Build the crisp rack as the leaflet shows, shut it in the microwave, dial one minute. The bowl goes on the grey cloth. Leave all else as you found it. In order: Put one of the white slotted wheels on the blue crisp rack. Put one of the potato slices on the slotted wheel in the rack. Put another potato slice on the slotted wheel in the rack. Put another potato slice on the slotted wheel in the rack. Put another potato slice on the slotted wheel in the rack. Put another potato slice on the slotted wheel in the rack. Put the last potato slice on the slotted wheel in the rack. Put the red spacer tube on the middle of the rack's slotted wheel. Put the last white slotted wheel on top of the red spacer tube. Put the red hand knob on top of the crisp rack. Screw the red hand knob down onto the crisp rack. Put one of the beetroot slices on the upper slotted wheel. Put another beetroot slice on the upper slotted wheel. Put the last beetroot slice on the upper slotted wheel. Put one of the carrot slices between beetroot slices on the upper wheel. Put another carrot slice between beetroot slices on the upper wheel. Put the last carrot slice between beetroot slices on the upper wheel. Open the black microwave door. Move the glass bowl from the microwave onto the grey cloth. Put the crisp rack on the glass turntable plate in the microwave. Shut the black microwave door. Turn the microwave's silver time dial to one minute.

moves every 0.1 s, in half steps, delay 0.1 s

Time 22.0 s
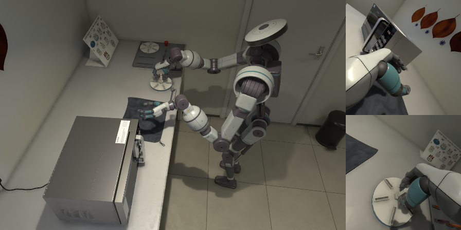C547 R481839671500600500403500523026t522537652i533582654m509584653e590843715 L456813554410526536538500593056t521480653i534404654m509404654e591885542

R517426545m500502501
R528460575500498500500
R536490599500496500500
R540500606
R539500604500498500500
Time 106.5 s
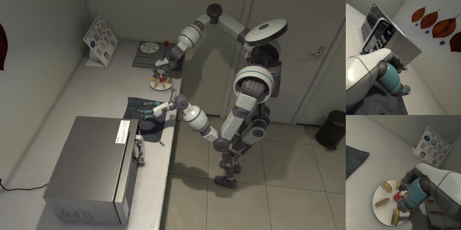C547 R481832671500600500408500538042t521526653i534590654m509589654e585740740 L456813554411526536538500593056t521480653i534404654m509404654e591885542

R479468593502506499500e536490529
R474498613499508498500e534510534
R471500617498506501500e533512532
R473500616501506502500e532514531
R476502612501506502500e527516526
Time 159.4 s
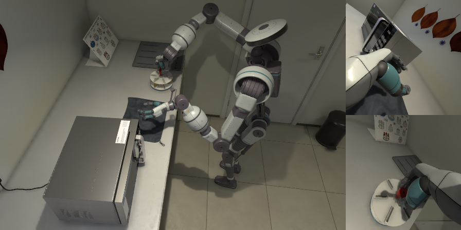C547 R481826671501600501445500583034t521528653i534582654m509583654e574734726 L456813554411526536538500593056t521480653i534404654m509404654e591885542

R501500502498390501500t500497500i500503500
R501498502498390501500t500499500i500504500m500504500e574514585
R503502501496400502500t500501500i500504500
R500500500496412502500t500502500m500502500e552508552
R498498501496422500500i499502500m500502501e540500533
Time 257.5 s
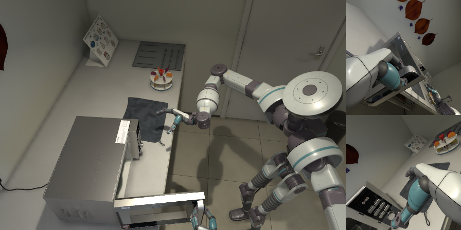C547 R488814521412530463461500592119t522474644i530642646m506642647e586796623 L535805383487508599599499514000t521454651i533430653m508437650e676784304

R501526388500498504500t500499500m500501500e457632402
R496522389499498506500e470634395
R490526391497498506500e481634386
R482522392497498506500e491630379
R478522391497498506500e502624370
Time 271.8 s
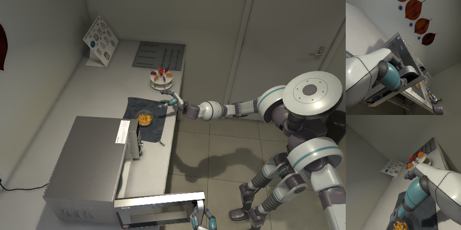C547 R484828590402517507507500600119t528484650i530630654m506644648e631863601 L535805383487508599599499513000t520455651i533431653m508438648e676784304

Rt501507502i500495501m500506498
Rt501505502m500505499
Rt501505502i500502500
Rt501505501i500503499m500502500
Rt501505500m500503499
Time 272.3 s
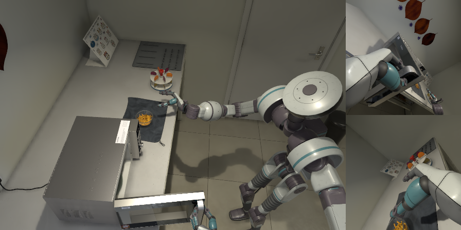C547 R484828590402517507507500600119t530493654i531622656m506652647e631863601 L535805383487508599599499513000t520455651i533431653m508438648e676784304

Rt500504500i500497500
Rt501508500i500494501
Rt501510501i500493501m500502500
R502498502t502518500i500489501m500505499
R504496516500506500500t501515499m500505499
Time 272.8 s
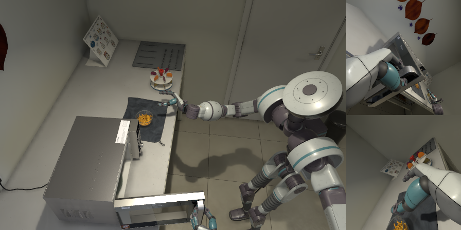C547 R484828590402517507507500600111t531505654i530616657m506656646e631863601 L535805383487508599599499513000t520455651i533431653m508438648e676784304

R509490537500514500500t501511499i500492500m500505499e496498502
R516484562502522502500i500493499m500505499e494498501
R522480582502530502500i500494499m500505499e492498499
R523482595502536502500i499494499m500505498e486500495
R523482601502538504500i499493499m500506498e480498494
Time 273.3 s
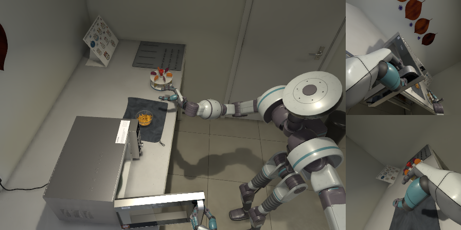C547 R488825605404516524524499597095t532518654i530603656m506665644e630862601 L535805383487508599599499513000t520455651i533431653m508438648e676784304

R523490603500538502500m500505498e480498496
R522496605500538502500i500496499m500505498e478498496
R522500605502538502500e476496496
R521504602502538502500e474494496
R521506598502536502500e472492497
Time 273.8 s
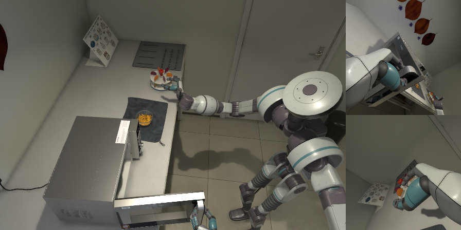C547 R494823633417514554554499584095t533518654i530596655m506672641e625861600 L535805383487508599599499513000t520455651i533431653m508438648e676784304

R517504592502534502500e470492497
R516506570500526502500e474494498
R510504547500518502500e480494498
R506500523500510500500
hold
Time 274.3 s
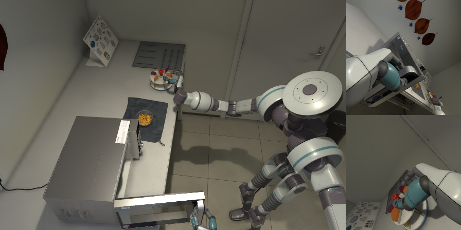C547 R498824653431512571572500570095t533518654i530596655m506672641e620860600 L535805383487508599599499513000t520455651i533431653m508438648e676784304

R502500500500502500500
hold
R498500502
R489500513
R475502530
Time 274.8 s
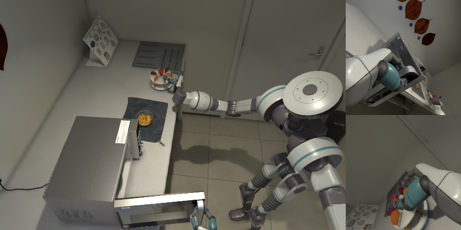C547 R498824653432512572572500569095t533518654i530596655m506672641e619859600 L535805383487508599599499513000t520455651i533431653m508438648e676784304

R455504548e465480509
R442506561e455472510
R444510559e455474506
R457514546e466480501
R475524526
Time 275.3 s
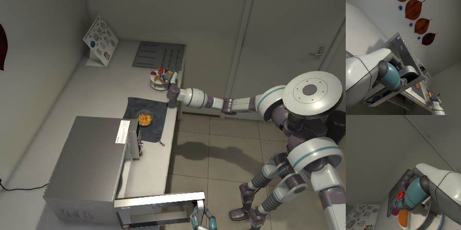C547 R485826666432512572573500569095t533518654i530596655m506672641e609854601 L535805383487508599599499513000t520455651i533431653m508438648e676784304

R491524511
R500520500
hold
hold
hold
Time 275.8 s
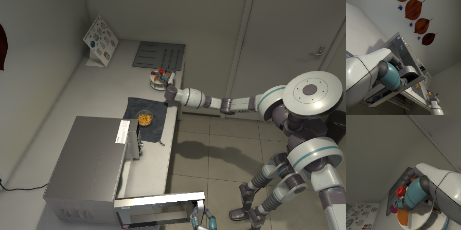C547 R483830669432512572572500569095t533518654i530596655m506672641e608854600 L535805383487508599599499513000t520455651i533431653m508438648e676784304

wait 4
Rt499520500i501490501
Rt498522500i501483498
Rt499522499i501483497
Rt500523496i500482495
Rt500528494i500482495
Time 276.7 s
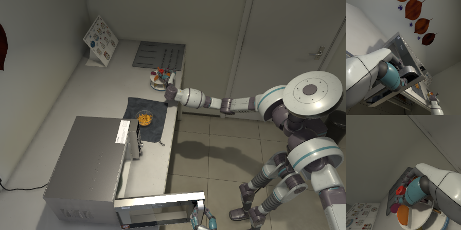C547 R483830669431512572572500569075t532534655i531587654m506672641e608854600 L535805383487508599599499513000t520455651i533431653m508438648e676784304

Rt500529493 Lt501485496i498514495
Rt501527492
Rt502526492i500480494
Rt503525492
Rt504524493i499479494
hold
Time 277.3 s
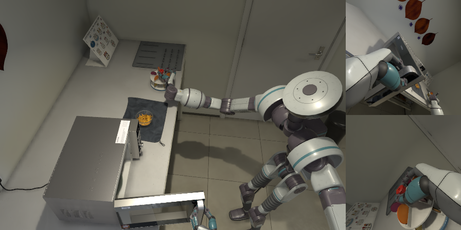C547 R483831669431513572572500569073t533537655i533588655m506672641e608854600 L535805383487508599599499513000t521455651i534431653m508438648e676784304

hold
R504476498
R505456492
R511430471e495490508
R517416443e495494506
R524418420e496500498
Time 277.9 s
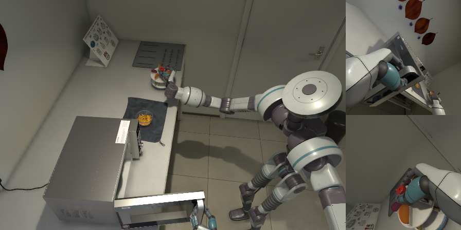C547 R485820664432513572572500569073t531537655i533588655m506672641e608853601 L535805383487509599599499513000t521455651i534431653m508438648e676784304

R523430408502498500500e495506489
R520448397502492500500e505512486
R518464391502486500500e515518487
R516480389502480500500e523522488
R514488389502478500500e523524488
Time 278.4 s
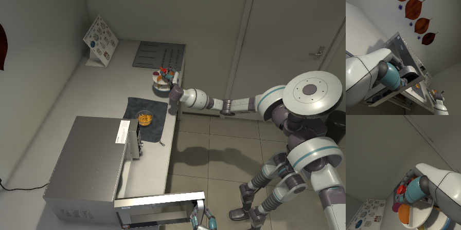C547 R490809637425513565566500575073t531537655i533588655m506672641e609857598 L535805383487508599599499513000t521455651i534431653m508438648e676784304

R513494387502476500500e521524486
R513494385500476502500e520522484
R511492385500476502500e514518481
R511490386502478500500e510516481
R511496386502478500500e508518481
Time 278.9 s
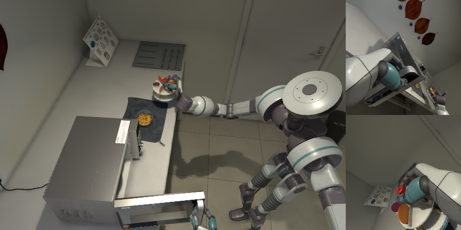C547 R492808608414512549549500587073t531537655i533588655m506672641e613862593 L535805383487508599599499513000t521455651i534431653m508438648e676784304

R511494386500476500500e504518480 Lm500507496
R510494388500476500500e502516480
R510492388502476500500e498514478
R509494386502476500500e496514476
R509494386500476502500e494514473
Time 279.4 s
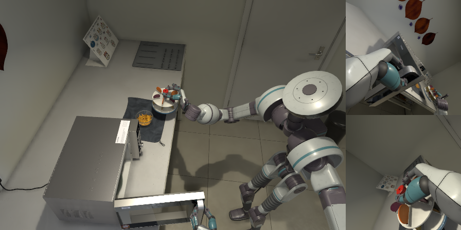C547 R494807579406513531531500595073t531537655i533588655m506672641e613866587 L535805383487508599599499513000t521455651i534431653m509438648e676784304

R508492388500476502500e492512473
R508494388500474500500e492512473
R508496390500474500500e490512473
R506496388500474500500e487514469
R504494388502476500500e483512466
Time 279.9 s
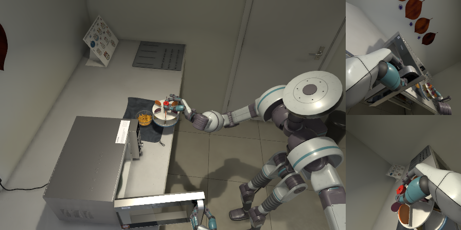C547 R495807549401513510510500599073t531537655i533588655m506672641e610870579 L535805383487508599599499513000t521455651i534431653m509438648e676784304

R505494386502476502500e481512462
R503494386500476502500e482510460
R502496388500476500500e478510456
R500494390500478500500e476508454
R499496387500478500500e476508454 Li496514494m499506497
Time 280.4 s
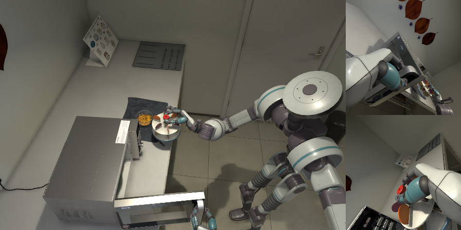C547 R495807520401513491491500600073t531537655i533588655m506672641e605872567 L535805383487508599599499513000t521455651i534431653m509438648e676784304

R497494387500476502500e474506453
R495496387500476502500e476504454
R494498389500476500500e476504454
R492492389500476500500e474500453
R492496389500476500500e476500454
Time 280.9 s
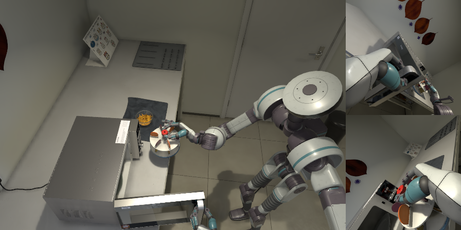C547 R493807490405512471471500596073t531537655i533588655m506672641e598873554 L535805383487509599599499513000t521455651i533431653m509438649e676784304

R490496389500476502500e474496455
R486496390500476500500e474494457
R476496393502476500500e470490457
R466494394502478500500e464486452
R457496398500482500500e461484446
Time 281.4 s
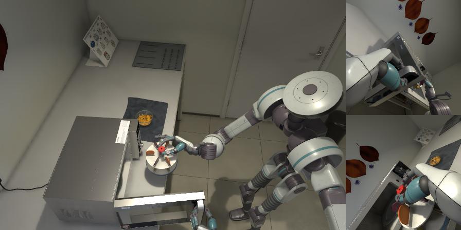C547 R488807461412513453453500588073t531537655i533588654m506672641e590871541 L535805383487509599599499513000t521455651i533431653m509438649e676784304

R447494401e442468452
R437496406e430454457
R429496417500498502500e436454452
R430498429e455464446
R447496449e470476455
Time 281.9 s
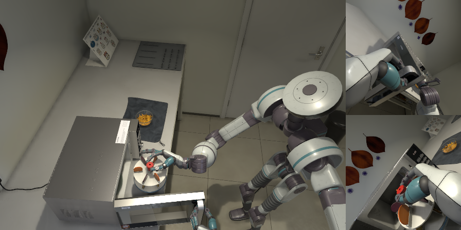C547 R471807438415512449449500586073t531537655i533588654m506672641e576862527 L535805383487509599599499513000t521455651i533431653m509438649e676784304

R465494467e479482468
R483496484e489492485
Re496496496
Li498514495m498507496
hold
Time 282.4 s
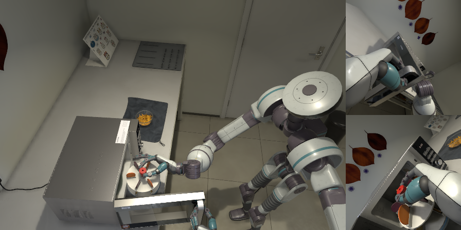C547 R466807433415512449449500586073t531537655i533588654m506672641e574860522 L535805383487509599599499513000t521455651i533431653m509438649e676784304

hold
hold
hold
hold
hold
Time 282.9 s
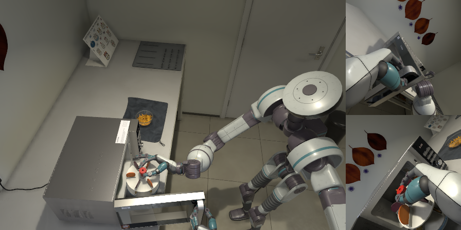C547 R466807433415512449449500586073t531537655i533588654m506672641e574860522 L535805383487509599599500513000t521455651i534431653m507438649e676784304

R484496502
R462498502
R439498504e476478498
R431498506e470472499
R425496505e470468497
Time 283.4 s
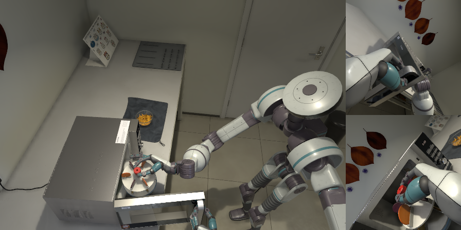C547 R455807434415512449449500586073t531537655i533588654m506672641e570856522 L535805383487509599599500513000t521455651i534431653m507438649e676784304

R425498505e472470493
R427496507e473468491
R429498507e473470491
R431496506e473468487
R433496504e473468485
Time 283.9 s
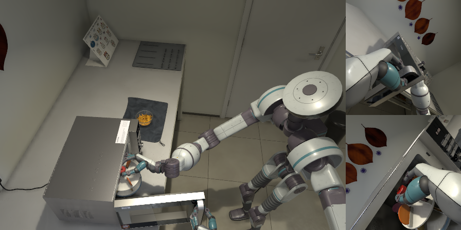C547 R435808436415512449449500586073t531537655i533588654m506672641e563848519 L535805383487508599599499513000t521455651i534431653m507438649e676784304

R438496502e475466486
R440494502e475466486
R439496504e475466484
R439496506e476464482
R441496507e478462482
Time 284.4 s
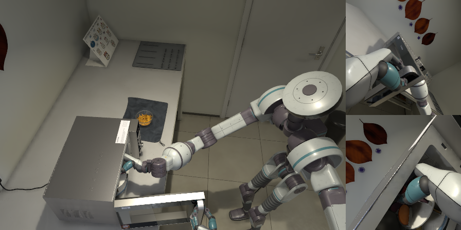C547 R418809436415512449449500586073t531537655i533588654m506672641e556839515 L535805383487508599599499513000t521455651i534431653m507438649e676784304

R441494505e476460480
R442496503e476458478
R445498503e478458476
R459502504e486468483
R478508502
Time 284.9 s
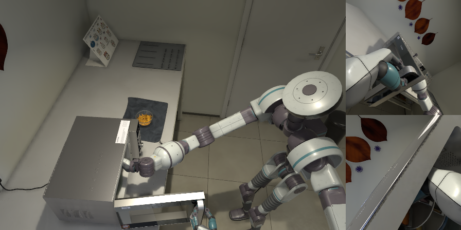C547 R403810438415512449449500586073t531537655i533588654m506672641e551829509 L535805383487508599599500513000t521455651i534431653m507438649e676784304

R494520499
R500516498
R502508498
hold
hold
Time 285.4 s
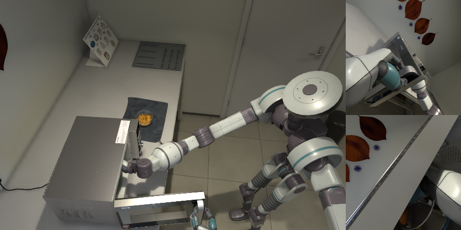C547 R402813438415512449449500586073t534537655i533588654m506672641e551829508 L535805383487508599599499513000t521455651i534431653m507438649e676784304

R502502500t504488498i500512500
Rt507488498i500513500
Rt510488498i499513499
R500500500t502494499
R500500500t495498500i498498500
Rt492500500i498495501
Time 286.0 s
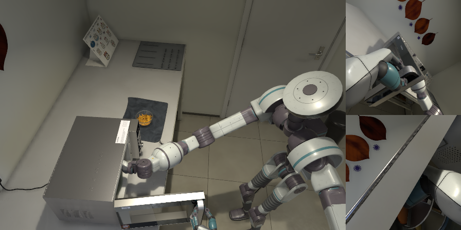C547 R402814438415512449449500586091t541525653i533602654m506672641e551829508 L535805383487508599599499513000t521455651i534431653m507438649e676784304

Rt494500500i498495501
hold
hold
Rt499500500
hold
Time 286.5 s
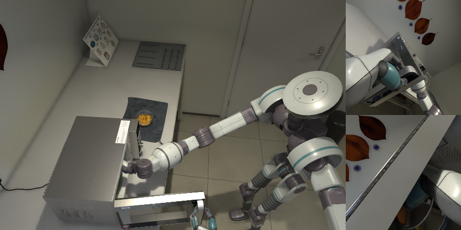C547 R402814438415512449449500586088t534525653i530596655m506672641e551829508 L535805383487508599599499513000t521455651i534431653m507438649e676784304

hold
hold
hold
hold
R500496498
Li497515494m500508495
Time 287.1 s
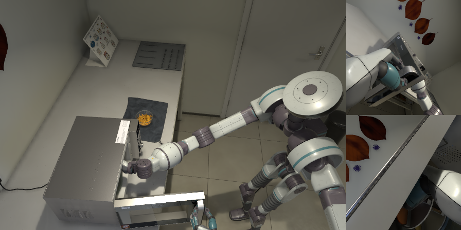C547 R402814438415512449449500586089t533525653i530596655m506672641e551829508 L535805383487508599599499513000t521455651i534431653m507438649e676784304

hold
R502498500
R504496500
R510484505
R521472510
R551476517e514534542
